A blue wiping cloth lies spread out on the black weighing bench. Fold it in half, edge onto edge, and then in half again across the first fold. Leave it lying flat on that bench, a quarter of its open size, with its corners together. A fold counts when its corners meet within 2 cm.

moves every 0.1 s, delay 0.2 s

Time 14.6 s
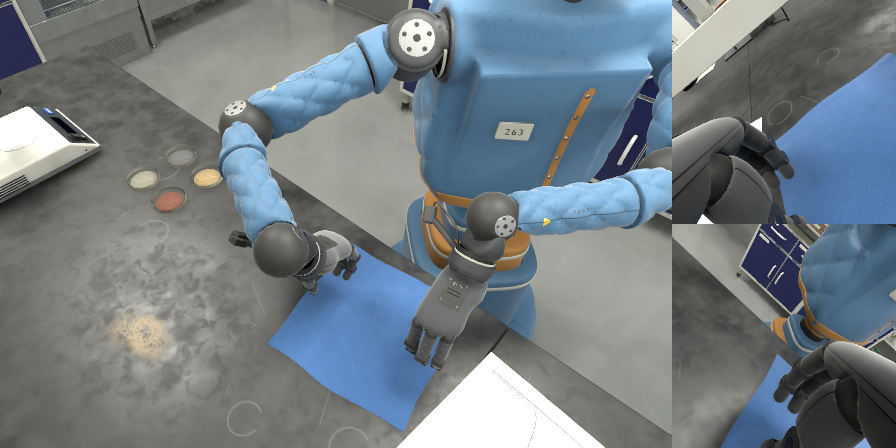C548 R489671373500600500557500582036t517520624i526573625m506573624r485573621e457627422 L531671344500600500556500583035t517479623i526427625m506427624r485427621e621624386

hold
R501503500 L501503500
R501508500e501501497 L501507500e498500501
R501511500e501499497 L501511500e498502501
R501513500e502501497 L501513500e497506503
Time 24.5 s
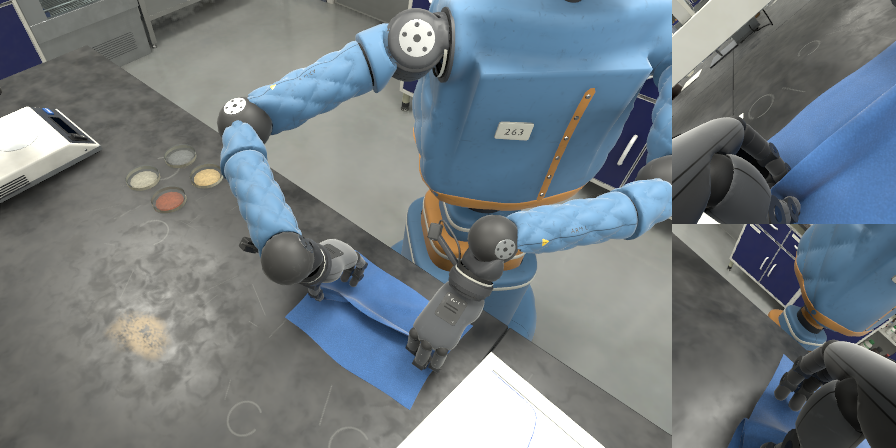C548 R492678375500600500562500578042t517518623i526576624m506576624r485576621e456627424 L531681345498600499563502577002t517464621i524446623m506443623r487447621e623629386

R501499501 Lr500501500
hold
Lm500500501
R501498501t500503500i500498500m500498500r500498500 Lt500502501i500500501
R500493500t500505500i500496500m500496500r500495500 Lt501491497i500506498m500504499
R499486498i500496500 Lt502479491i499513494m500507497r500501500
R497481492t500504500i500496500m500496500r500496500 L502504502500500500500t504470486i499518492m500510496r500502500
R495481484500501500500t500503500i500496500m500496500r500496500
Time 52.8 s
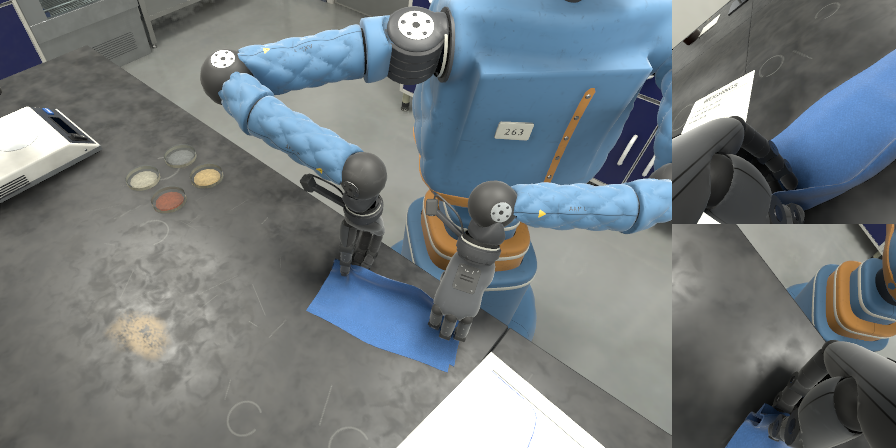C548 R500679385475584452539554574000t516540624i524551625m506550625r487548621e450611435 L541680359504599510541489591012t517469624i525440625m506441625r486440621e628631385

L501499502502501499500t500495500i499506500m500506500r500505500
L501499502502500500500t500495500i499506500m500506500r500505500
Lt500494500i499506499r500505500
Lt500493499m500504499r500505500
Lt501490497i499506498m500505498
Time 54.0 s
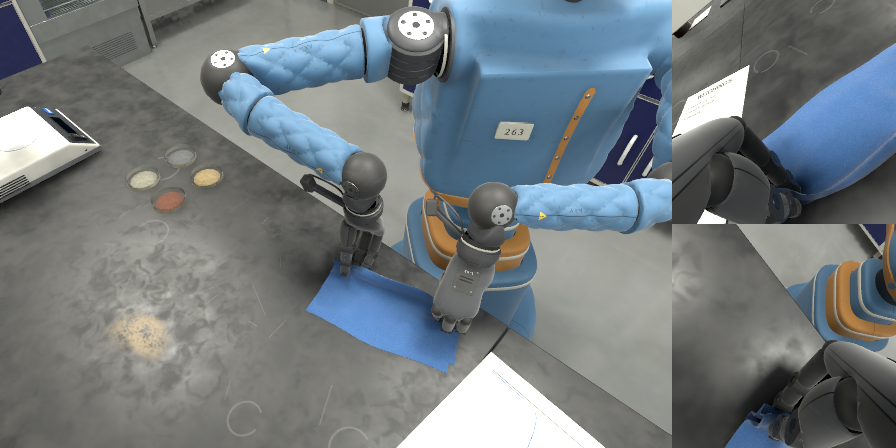C548 R500679385475584452539554574000t516540624i524551625m506550625r487548621e450611435 L541680359506599515541484590000t517462625i524449625m506450626r487452621e627631385

R502476502506501496500 L503477503497502502500e506483493
R503473503509502495500 L504474505495503502500e509487494
R505474504511503494500 L505473505494504503500
R506476504512502494500 L505475505494504504500
R507478505512502494500 L506479506494504503500e512486494
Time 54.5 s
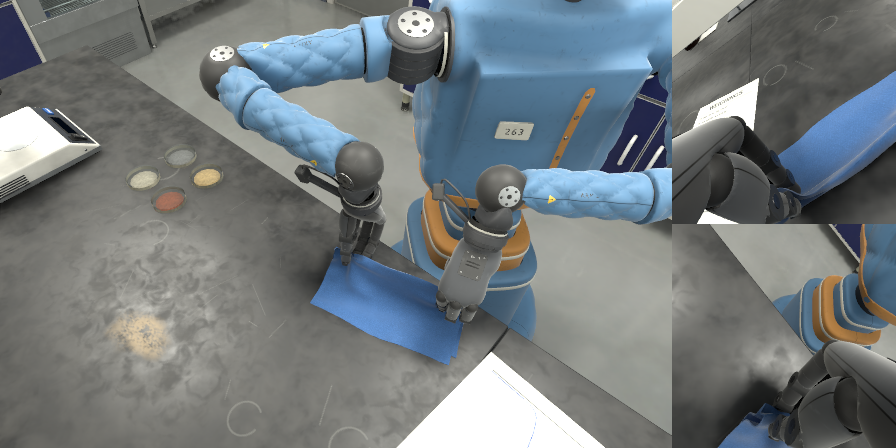C548 R501669386480590462544543579000t516540624i524551625m506550625r487548621e450609435 L542670360503600508544491589000t517462625i524449625m506450626r487452621e632622382

R507481505512502493500 L507481506494504503500e512480494
R507483506512503493500 L507482506494504503500e513485495
R508484506512503493500 L507483507494504503500e512492497
R508486506511502494500 L507486507494503503500e512495497
R508487507510502495500 L507487506494503503500
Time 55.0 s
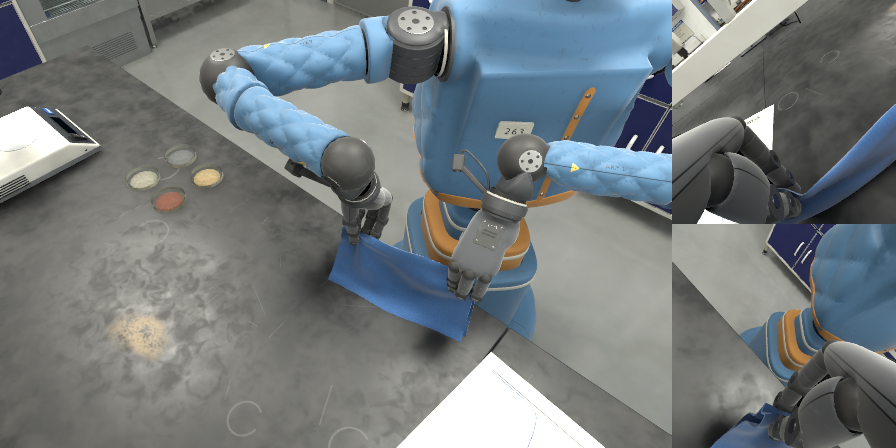C548 R504659389490598482551521583000t516540624i524551625m506550625r487548621e451609431 L545660362497600497551504586000t517462625i524449625m506450626r487452621e638616379

R507490507508502496500 L506490506496503502500
R506492505505501497500 L505491505498502502500
R503495503503500498500
hold
L501499501
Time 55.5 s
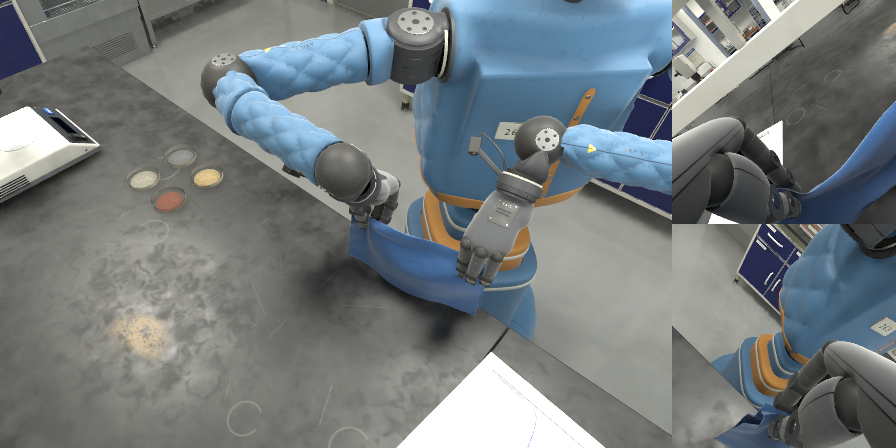C548 R508654392499600499555502583000t516540624i524551625m506550625r487548621e452609428 L548654365492599489555514583000t517462625i524449625m506450626r487452621e643614378

hold
hold
hold
R501499502
hold
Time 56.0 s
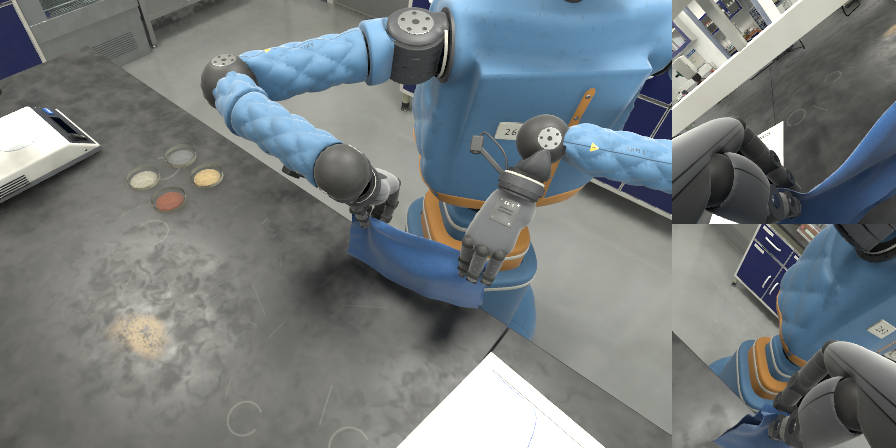C548 R508653392500600500555500583000t516540624i524551625m506550625r487548621e452609428 L548654365492599489555514583000t517462625i524449625m506450626r487452621e644614378

R501499502 L501498501499500500500
hold
R501499501
hold
hold
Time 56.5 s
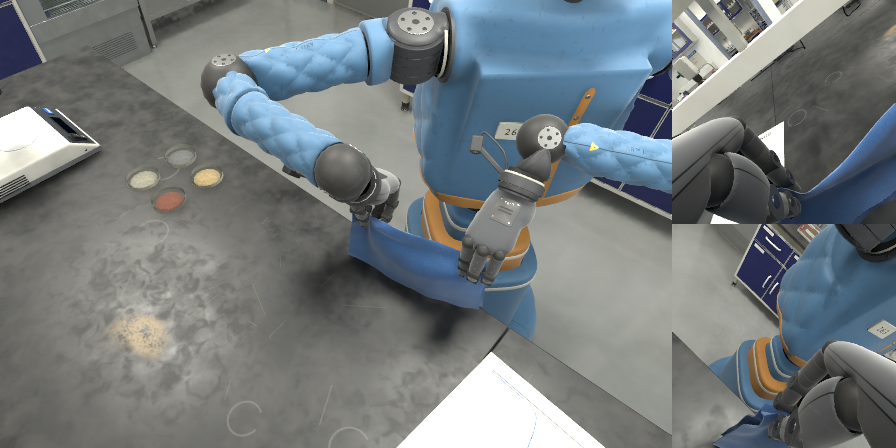C548 R508654392500600500555500583000t516540624i524551625m506550625r487548621e452609428 L548654365492599488555514583000t517462625i524449625m506450626r487452621e644614378

hold
hold
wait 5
R498501496 L498502496
R494504490501500500500 L494505491
R490509483502500499500 L489509484
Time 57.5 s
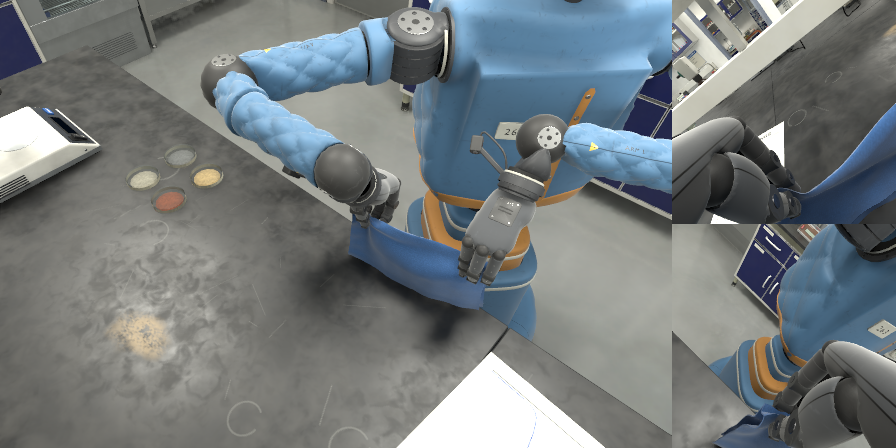C548 R508654392500600500555500583000t516540624i524551625m506550625r487548621e452609428 L548654364492599488555514582000t517462625i524449625m506450626r487452621e643614378

R486514478503500498500 L487513479499500501500
R484517476504500498500 L486517477498500501500
R485519476504500498500 L485519476498500502500
R485520476504500497500 L485519476498500502500
R485521475505500497500e512508478 L486520477497500502500e483509506
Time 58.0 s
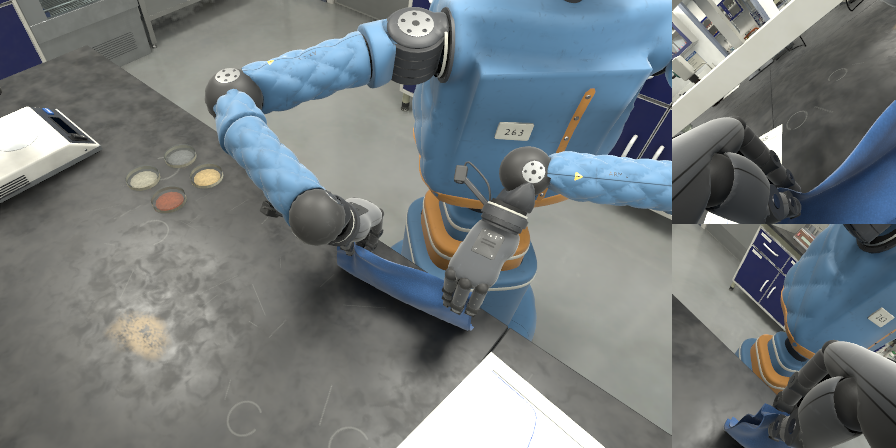C548 R501661381504600506555493583000t516540624i524551625m506550625r487548621e454612423 L540662354491599487555515582000t517462625i524449625m506450626r487452621e638617379

R484521475505500497500 L485521477497500502500
R485520476505500497500 L486520476497500502500
R486519477505500497500 L486519478497500502500
R487516478504500498500 L487516480e478517512
R489512483502500499500 L490511484498500501500e480514512
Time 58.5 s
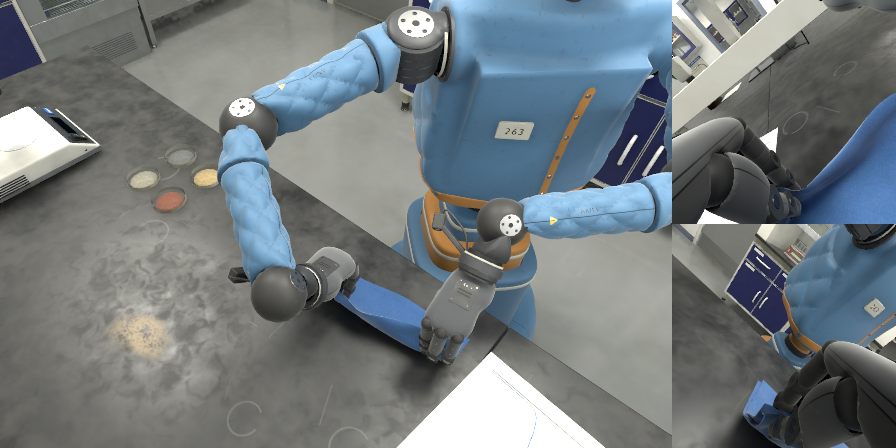C548 R492674367511598516554481582000t516540624i524551625m506550625r487548621e461618411 L531674340489598484554520582000t517461625i524449625m506450626r487452621e629623383

R493507489501500499500e514500483 L493506489
R497501495 L497501495
hold
R501498501 L501498501499500501500
R501498501500500501500
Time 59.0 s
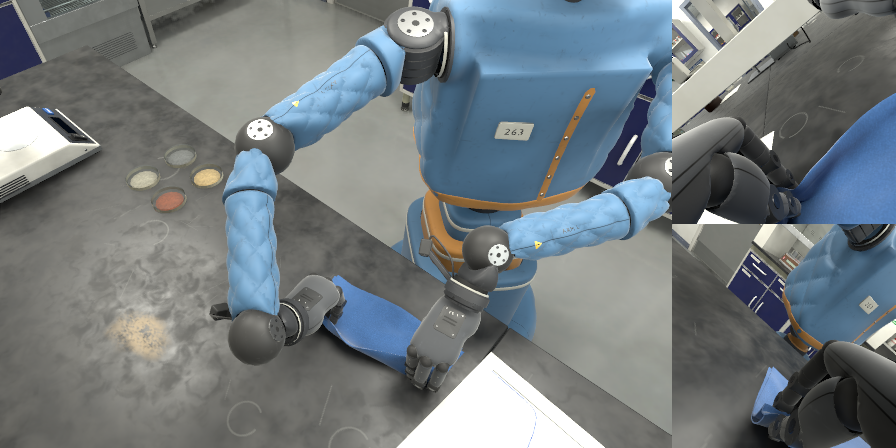C548 R487679360514597520554476581000t516540624i524551625m506550625r487548621e468620401 L527679333488598482554522581000t517461625i524449625m506450626r487452621e620628388

hold
Rt506538480i498479490 Lt506461479m500513492
Rt504528487i499487494m500493495r500504500 Lt504471486i499516493m500507495r500496500
Rt502507496i500502499m500505498r499507499 Lt501492495i500500498m500494499r499492500
Rt501492500i501512500m500511499r498518502 Lt500507499i501489500m500488500r498482502
Rt501488500i501513500m500513500r499513501 Lt500510499i501485500m500487499r499487500
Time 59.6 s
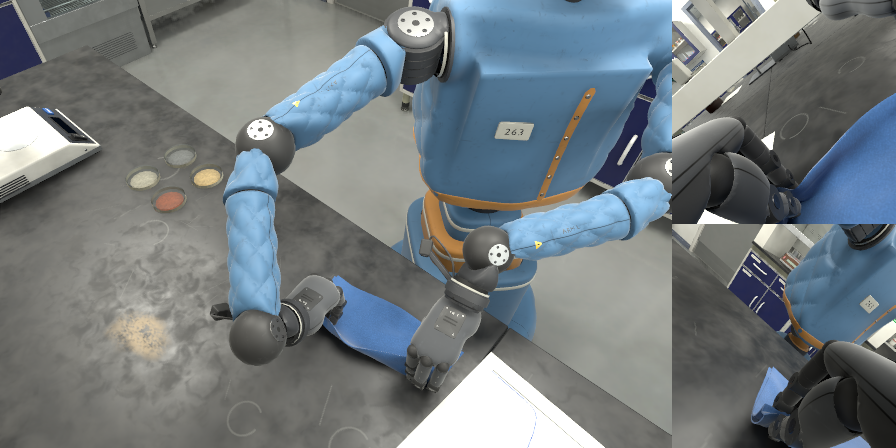C548 R487679360513597520554476581000t516540624i524551625m506550625r487548621e468620401 L527678333487597481554523581000t517461624i524448625m506450626r487452621e621628387

Rt501486501i501512500m500511501r499509500 Lt501512500i501487499m500489499
Rt500493500i500505500m500505500 Lt500506500i500495499m500495499r500498499
Rt500499500i500501500m500501500 Lt500502501i500501500m500499500
Ri500498500
R500499499498500501500m500499500 L500498499498500501500
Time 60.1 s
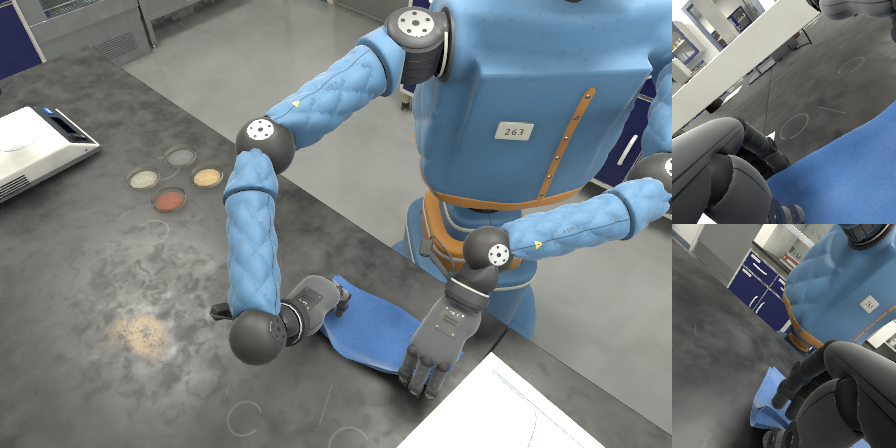C548 R487679360513597520554476581020t517528624i525566625m506565625r486564621e468620401 L527678333487597481554523581020t517471623i525434624m506435624r486436621e621628387

R498499497497500502500 L499498498496500502500t500499500
R497498496496500502500 L498498496495500504500
R496497494495500503500 L497497495494500504500
R496497494495500503500 L497497495493500504500
R497498494495500503500 L497497496492500505500
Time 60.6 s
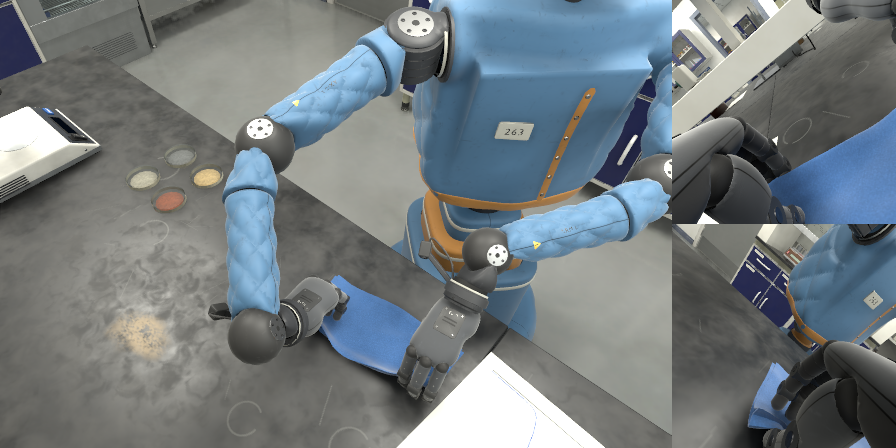C548 R486679359511598516554480582018t517529624i525564625m506564625r486564621e468620401 L525678331484596477553528580019t517471624i525436625m506436624r486436621e621629388

R496499494495500503500 L497498495493500505500
R496498494495500503500 L497498494493500505500
R496498494495500504500 L497497495493500504500
R497498494495500503500 L497497495493500504500
R496498494495500503500 L497497495493500505500
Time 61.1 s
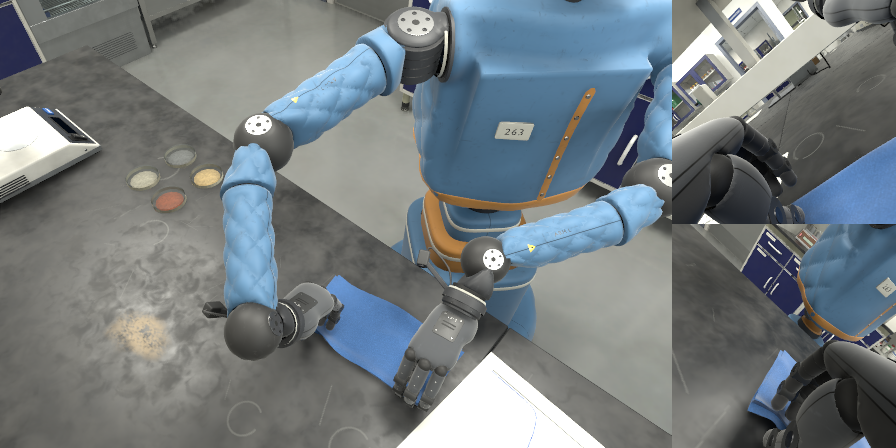C548 R483679354505600507555491583018t517529624i525564625m506564625r486564621e467618401 L523677327476590464550543575018t517471624i525436625m506436624r486436621e621633389

R496496494496501503500t500497500i500503500m500503500r500503500 L497496495494500504500t500502500i500497500m500498500r500497500
R499491495498504502500t500492500i501509500m500509500r499508500 L500490497t500508500i501492500m500492500r499492500
R502487497499508501500t500491500r499508500 L504485500501499500500t500513500i501487500m500487500r499487500
R504486500500513500500 L509484503504498498500t500517500i502484500m500484500r499485500
R505487502500516500500 L513485505506498497500t500514500i501486500m500486500r499487500e510486491
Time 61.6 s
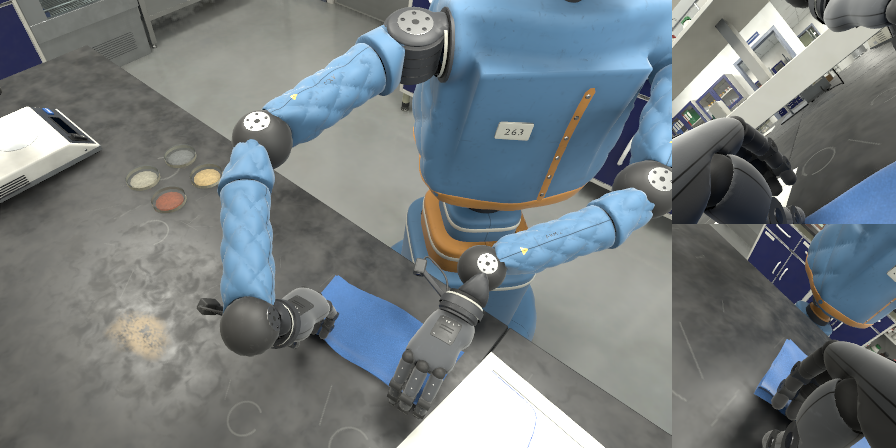C548 R480678350500600500558500582024t517527624i525567625m506567625r486568621e467617401 L521675324470584456547554570023t517473624i525433625m506433624r486433621e619635390

R507488503500517500500 L516485508506498497500r499491500e514486489
R508489503500517500500 L519485510506498497500
R510489502499517500500 L522485512506498497500
R511489503499517499500e492495510 L526484512506499497500
R512490504500517499500e492494511 L529484514506499497500
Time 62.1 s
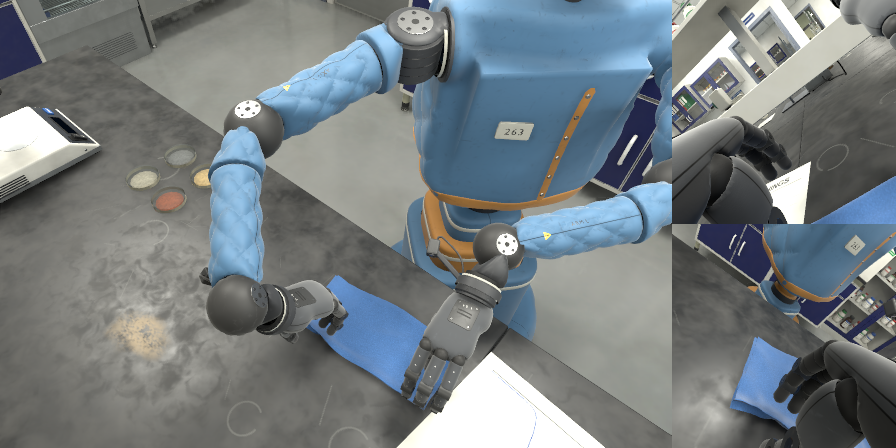C548 R483671350499600500579500562036t517520624i526573625m506573625r485573621e463615406 L528668327476590463546544577059t517491624i527415625m506415624r484415621e627629385

R513491503500517500500 L531484515506498496500
R514492503500517500500 L534485517506498496500
R515493503500518499500 L536485518506498497500e531489494
R516494503500518499500 L539486519506498497500e532488495
R517494503500517500500 L540486519506498497500e533490497
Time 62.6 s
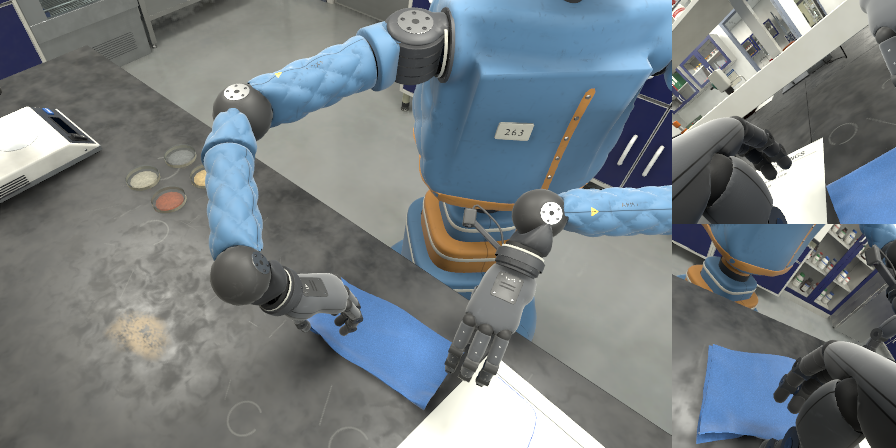C548 R490667351499600500594501533036t517520624i526573625m506573625r485573621e458613414 L544660334483594472546533582060t517491624i527415625m506415624r484415621e643624380

R518495503500517500500 L542487519507498497500e534491499
R518496502499517500500 L543487520507498496500
R518498503499517500500 L544487521506498496500
R518499503500517499500 L545488522506498497500
R517501502500517500500 L545489521506498497500e536491507
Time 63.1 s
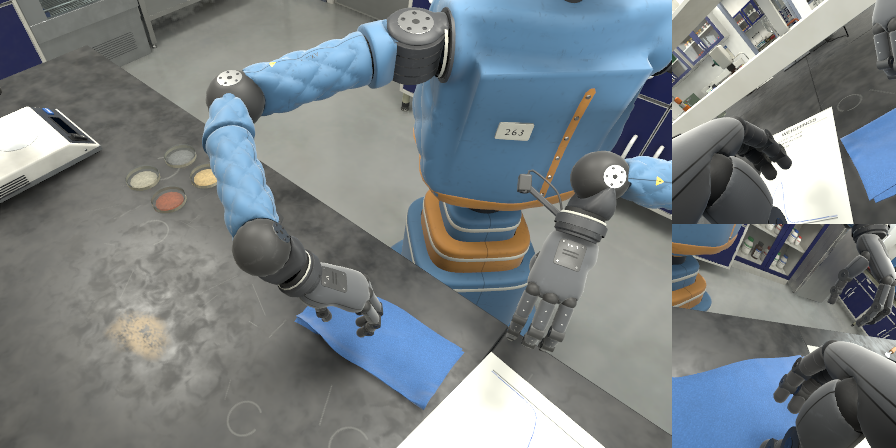C548 R499665351499600500600501500036t517520624i526573625m506573625r485573621e455611421 L567653345489598482544521587060t517491624i527415625m506415624r484415621e662619378

R517502502500517500500 L543490520506498496500e534489508
R517503502499517500500 L541490519507498496500e532491510
R515505502499517500500 L537492517507499497500e529493511
R512505502500515499500 L530494513506499497500
R510506502500512499500 L522495510505498497500
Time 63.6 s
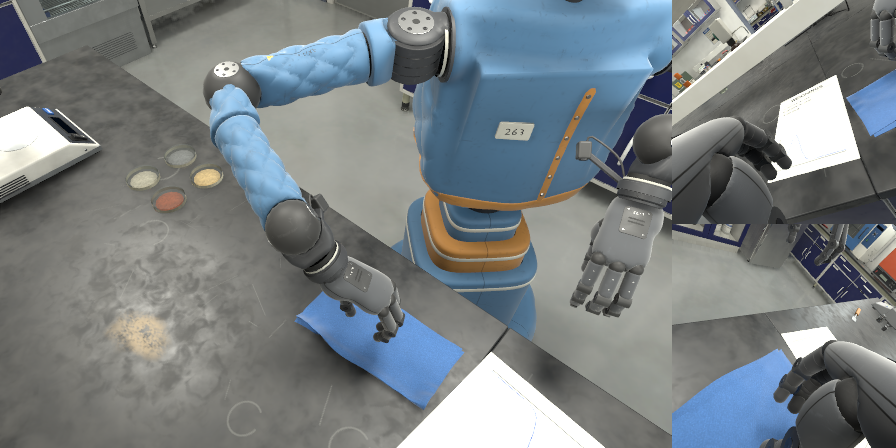C548 R508667352499600500594501467036t517520624i526573625m506573625r485573621e453611426 L590648355496600493542508590060t517491624i527415625m506415624r484415621e681614382

R507507502500508500500 L515496507
R504506502500505500500 L509497505502500499500
R502503501
L502499501
hold
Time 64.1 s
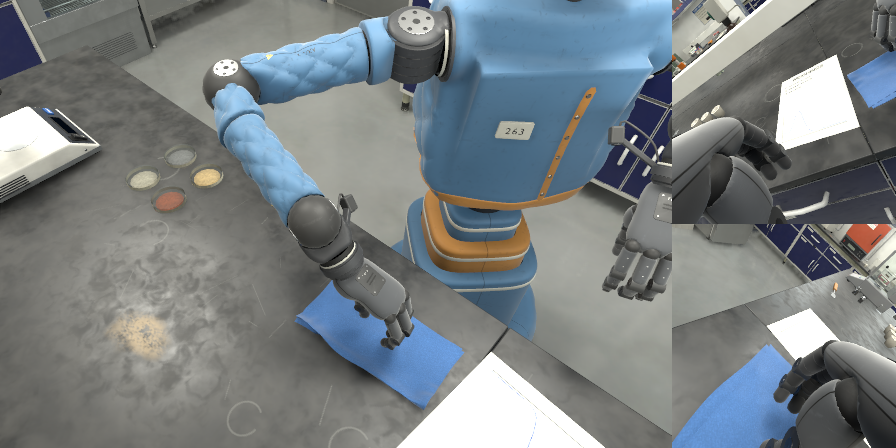C548 R513671352500600500586500449036t517520624i526573625m506573625r485573621e452611428 L602646360500600500541500591060t517491624i527415625m506415624r484415621e690612385

L501499501
Rt500498500i500503500m500503500r500503500
R501499501499502500500t500492500i501508500m500508500r499508500
R500500502499504500500t500489500i501510500m500511500r499511500
R500503503500504500500i501508500m500508500
R500505502500504500500
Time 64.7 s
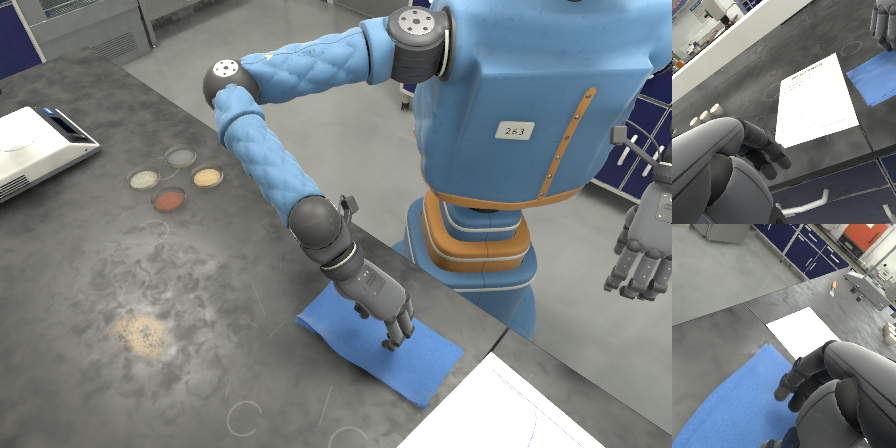C548 R513671352500600499585500447041t517518624i526576625m506576625r485576621e452611428 L602646360500600501541500591060t517491624i527415625m506415624r484415621e690612386

R500507502500504500500r500501500
R500508502500503500500
R501508501500502500500
R501508501
R501507501500501500500
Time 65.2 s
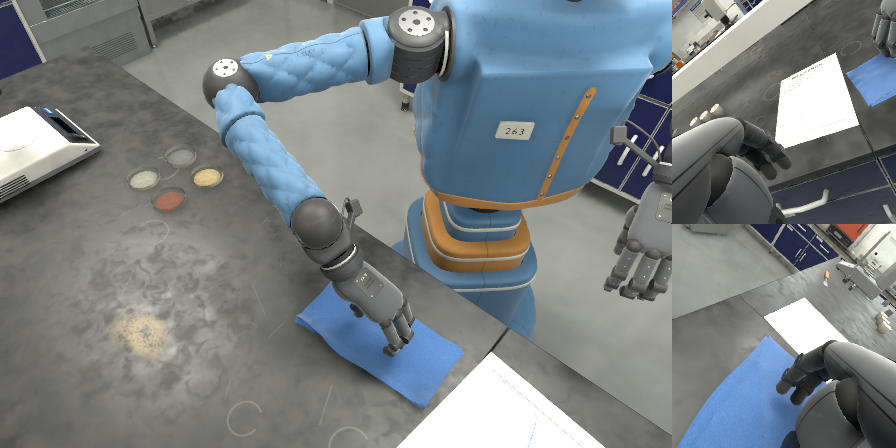C548 R512675353500600499581499441058t517509624i527584625m506584625r484584621e452612429 L602646360500600500541500591060t517491624i527415625m506415624r484415621e690612385

R501507501
R501507501
R500507501
hold
R500501502
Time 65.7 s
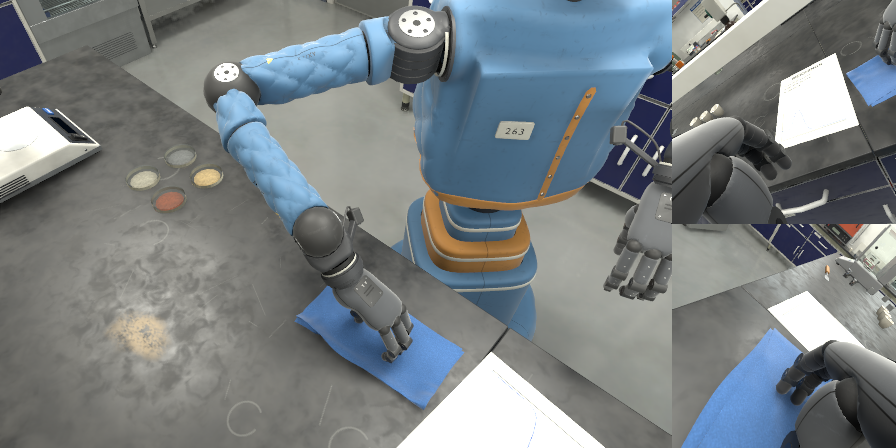C548 R512680353500600500580499440058t517509624i527584625m506584625r484584621e452613429 L602646360500600500541500591060t517491624i527415625m506415624r484415621e690612385

Rt500501500
hold
Rt499501500
R501503501
R501504501t500503500i500497500m500497500r500497500
Rt500506500i500495500m500495500r500495500
R500504502i500495500
Ri500495500m500495500r500495500
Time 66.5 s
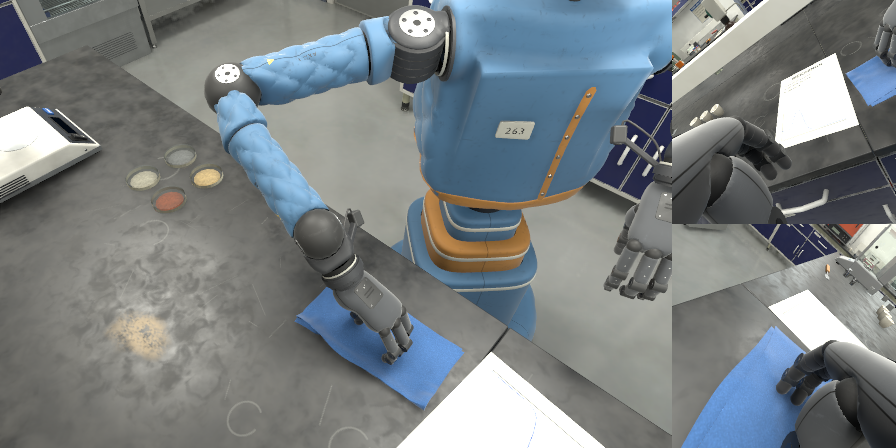C548 R513681353500600499580499440058t517509623i527583625m506583624r484584621e452613428 L602646360500600500541500591060t517491624i527415625m506415624r484415621e690612386

Ri500495500m500495500r500495500
Rt500505500i500495500m500495500r500495500
Rt500505500i500495500m500495500r500495500
Rt500506500i500495500m500495500r500495500
Ri500495500m500495500r500495500
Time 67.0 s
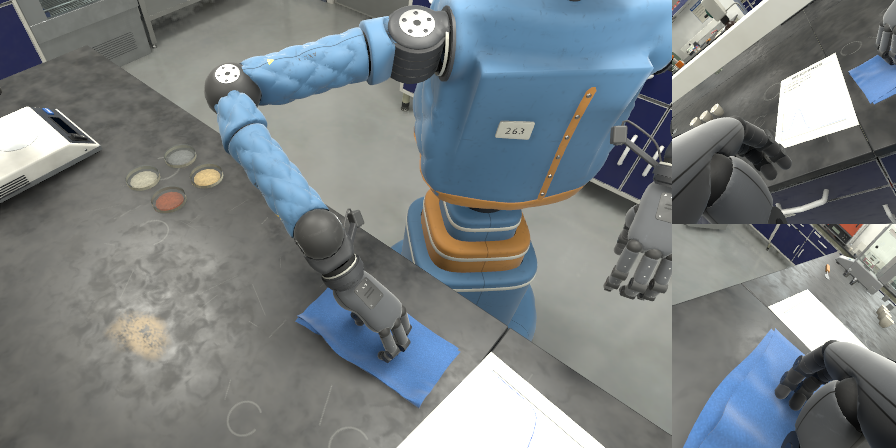C548 R512681353500600499580499440049t517511623i526577625m506576624r485576621e452613428 L602646360500600500541500591060t517491624i527415625m506415624r484415621e690612386

Rt500506500i500495500m500495500r500495500
Rt500506500i500495500m500496500r500495500
Rt501506500i500495500m500496500r500495500
Rt501506500i500495500m500496500r500495500
Rt501506500i500495500m500496500r500495500
